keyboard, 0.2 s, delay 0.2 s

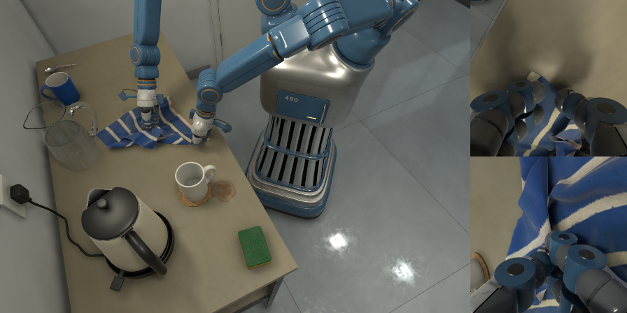R -318 748 639, -7 79 -61, -8 61 79, 0, tips 0 -2 114, 18 6 119, -20 6 118. L -143 760 592, -25 97 -1, -32 -9 -94, 8, tips 0 17 116, 12 -12 115, -15 -16 118. Camera 1584, -3 83 56, 100 4 0

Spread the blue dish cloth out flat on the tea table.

R> r7 w3 z96 thumb 0 -8 -2 index -1 2 0 middle 3 2 0 L> z15 index 1 -1 -1
